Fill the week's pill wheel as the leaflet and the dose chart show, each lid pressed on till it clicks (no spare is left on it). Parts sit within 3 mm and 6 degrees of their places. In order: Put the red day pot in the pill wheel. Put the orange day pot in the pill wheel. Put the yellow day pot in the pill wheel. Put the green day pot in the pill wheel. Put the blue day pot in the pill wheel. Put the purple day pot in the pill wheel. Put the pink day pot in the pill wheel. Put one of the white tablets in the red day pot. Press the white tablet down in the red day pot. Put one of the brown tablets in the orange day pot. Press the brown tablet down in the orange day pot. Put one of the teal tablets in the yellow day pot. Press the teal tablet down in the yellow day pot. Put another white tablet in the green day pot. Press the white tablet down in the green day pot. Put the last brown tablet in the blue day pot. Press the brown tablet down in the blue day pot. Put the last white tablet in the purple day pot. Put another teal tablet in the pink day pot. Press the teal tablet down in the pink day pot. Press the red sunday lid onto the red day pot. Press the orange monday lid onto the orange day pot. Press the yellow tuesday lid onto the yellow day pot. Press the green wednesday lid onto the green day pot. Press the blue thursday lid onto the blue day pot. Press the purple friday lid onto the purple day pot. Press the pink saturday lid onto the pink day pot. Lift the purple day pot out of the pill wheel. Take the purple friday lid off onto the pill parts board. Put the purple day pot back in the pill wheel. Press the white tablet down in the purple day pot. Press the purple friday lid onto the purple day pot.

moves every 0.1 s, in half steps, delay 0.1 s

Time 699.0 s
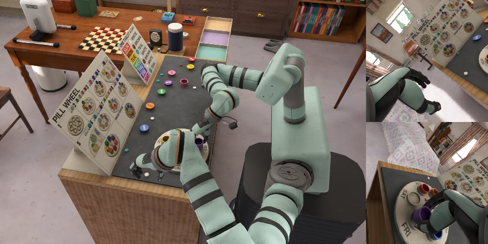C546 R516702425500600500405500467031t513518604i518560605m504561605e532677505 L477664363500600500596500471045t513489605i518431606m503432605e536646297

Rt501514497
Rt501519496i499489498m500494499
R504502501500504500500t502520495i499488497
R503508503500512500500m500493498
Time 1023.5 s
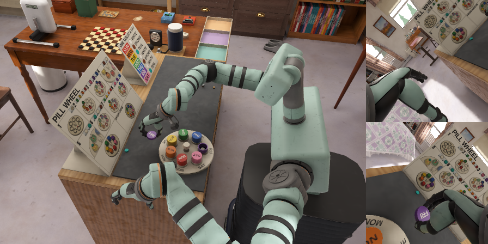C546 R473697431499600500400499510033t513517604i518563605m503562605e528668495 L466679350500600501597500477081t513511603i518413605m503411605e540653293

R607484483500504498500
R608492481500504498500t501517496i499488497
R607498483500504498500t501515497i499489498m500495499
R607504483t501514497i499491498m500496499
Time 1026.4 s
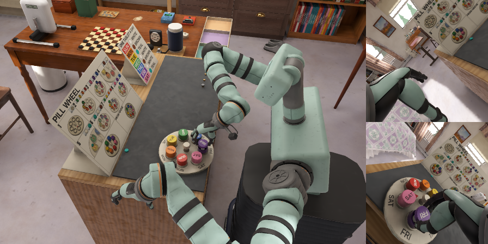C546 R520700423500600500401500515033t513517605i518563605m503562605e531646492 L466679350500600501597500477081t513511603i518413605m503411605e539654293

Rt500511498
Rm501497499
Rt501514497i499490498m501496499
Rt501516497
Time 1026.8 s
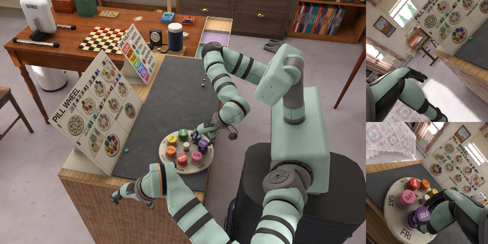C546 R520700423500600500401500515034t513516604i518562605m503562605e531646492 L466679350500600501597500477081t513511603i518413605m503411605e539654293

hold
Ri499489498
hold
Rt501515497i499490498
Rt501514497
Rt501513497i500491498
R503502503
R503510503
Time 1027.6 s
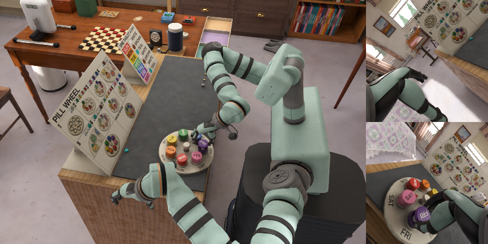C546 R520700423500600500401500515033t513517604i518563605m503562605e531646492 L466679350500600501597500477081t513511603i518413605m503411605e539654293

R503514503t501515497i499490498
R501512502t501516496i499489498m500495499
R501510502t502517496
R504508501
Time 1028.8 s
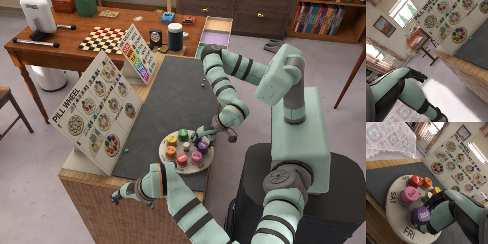C546 R520703423500600500401500515033t513516604i518562605m503561605e530649492 L466679350500600501597500477081t513511603i518413605m503411605e539654293

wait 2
R501500502t500511498i499493499m500497499
R501498502t500503500i500498500m500499500
R501498502t500499500i500501500m500501500
R501496502t500499500i500502500m500502500
Rt500499500i500502500m500503500
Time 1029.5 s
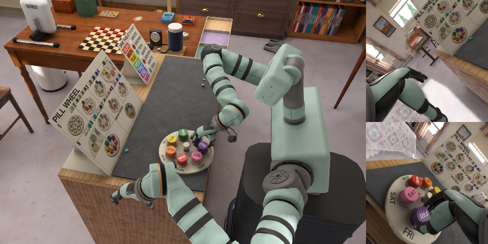C546 R520703423500600500401500515036t513514605i518563605m503562605e530648492 L466679350500600501597500477081t513511603i518413605m503411605e539654293

Rt500498500i500503500m500503500
R502494500t500495500i500505500m500505500
R502490500t500495500m500505500
R504482501t500497500
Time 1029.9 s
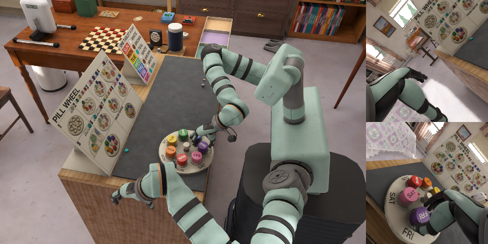C546 R520703423500600500401500515043t513511605i518567605m503566605e530648492 L466679350500600501597500477081t513511603i518413605m503411605e539654293

R504474501
R502468500
R501466502t500498500i500503500m500503500e505492503
R499464506t500492500i500508500m500508500
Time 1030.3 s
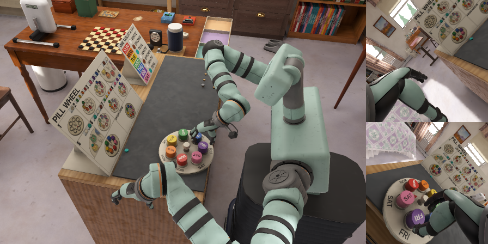C546 R520697423500600500401500515048t513509605i518569605m503569605e531644492 L466679350500600501597500477081t513511603i518413605m503411605e539654293

R497462512t500487500i500513500m500513500
R492456523500498500500t500483499i500515500m500517500
R485452535500496500500t500487498i500512499m500514500
R477452552500494500500i500507499
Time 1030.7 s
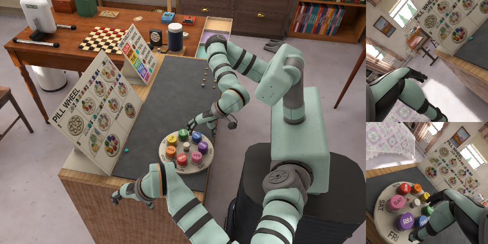C546 R518689427500600500401500514077t513495604i518584605m503584605e534641496 L466679350500600501597500477081t513511603i518413605m503411605e539654293

R471456567500494500500t500497499i500503499e526528570
R470462581500492500500e532540578
R469468591502492500500e540544582
R472476596502492500500e545548577
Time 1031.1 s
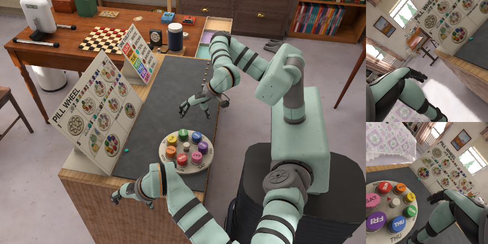C546 R511680442500600499400501508081t513490603i518589604m503590605e541645512 L466679350500600501597500477081t513511603i518413605m503411605e540653293

R476480597500492500500
R483482593500492500500
R489484586502492500500
R493486570502494500500
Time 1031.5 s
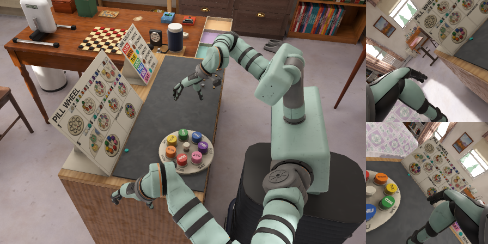C546 R506676463500600499400501502081t513490603i518589604m503590605e552654528 L466679350500600501597500477081t513511603i518413605m503411605e540653292

R497490555502496500500
R499492537e520520519
R501494523500498500500
R501496511
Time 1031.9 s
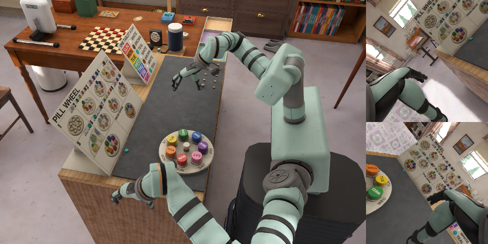C546 R505674474500600500400500498081t513490603i518589604m503590605e560658535 L466679350500600501597500477081t513511603i518413605m503411605e540654293

hold
hold
hold
hold
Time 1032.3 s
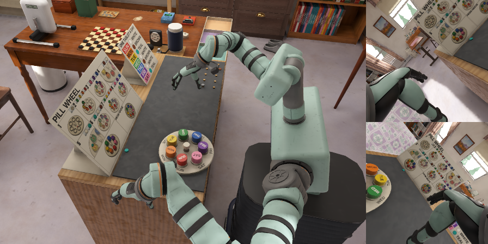C546 R505674474500600500400500498081t513490603i518589604m503590605e561659535 L466679350500600501597500477081t513511603i518413605m503411605e540654293

hold
hold
hold
hold
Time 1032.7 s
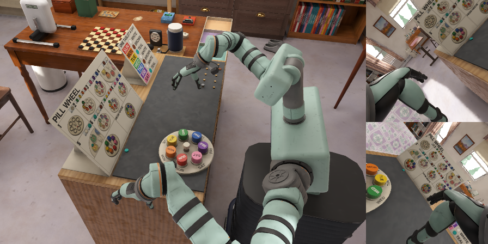C546 R504674474500600500400500498081t513490603i518589604m503590605e561659535 L466679350500600501597500477081t513511603i518413605m503411605e540654293

hold
hold
hold
hold
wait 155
done
